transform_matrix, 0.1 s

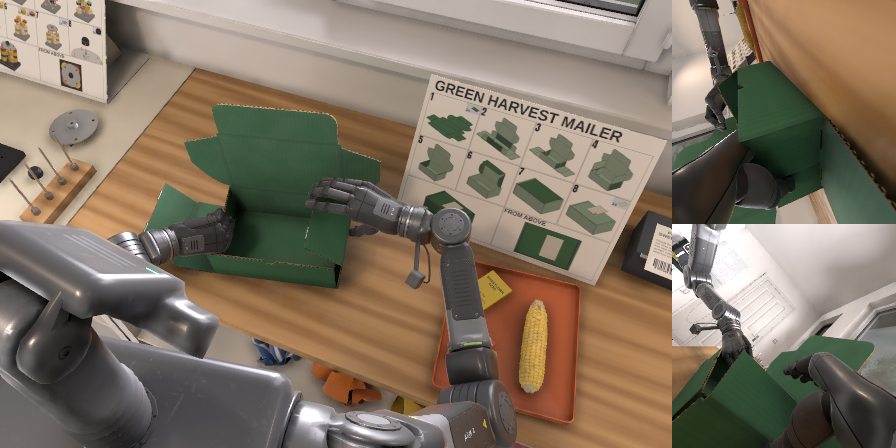R 500 -80 882, 22 74 -63, -3 65 76, 96, tips 15 -12 123, 21 102 125, 4 106 125, -13 107 121, -28 103 103. L 494 148 816, 90 0 -43, 0 100 -1, 0, tips 16 -42 124, 17 -53 125, 6 -45 62, -10 -43 56, -22 -42 51. Base. Camera -73 -234 1728, 55 14 -83, 21 -98 -3
right matrix: -0.974 -0.030 0.224 0.500 0.150 0.654 0.741 -0.080 -0.169 0.755 -0.633 0.882; gripper: 0.096; thumb: 0.015 -0.012 0.123; index: 0.021 0.102 0.125; middle: 0.004 0.106 0.125; ring: -0.013 0.107 0.121; little: -0.028 0.103 0.103
left matrix: -0.429 -0.002 0.903 0.494 -0.005 1.000 0.000 0.148 -0.903 -0.005 -0.429 0.816; gripper: 0.000; thumb: 0.016 -0.042 0.124; index: 0.017 -0.053 0.125; middle: 0.006 -0.045 0.062; ring: -0.010 -0.043 0.056; little: -0.022 -0.042 0.051
base: 0.000 0.000 0.000

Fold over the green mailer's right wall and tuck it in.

right matrix: -0.974 -0.030 0.224 0.499 0.150 0.654 0.742 -0.081 -0.169 0.756 -0.632 0.879; gripper: 0.092; thumb: 0.015 -0.006 0.125; index: 0.021 0.098 0.125; middle: 0.004 0.099 0.125; ring: -0.013 0.100 0.121; little: -0.028 0.097 0.106
left matrix: -0.403 -0.001 0.915 0.494 0.002 1.000 0.002 0.149 -0.915 0.003 -0.403 0.810; thumb: 0.021 -0.081 0.101; index: 0.025 -0.013 0.097; little: -0.021 -0.042 0.051
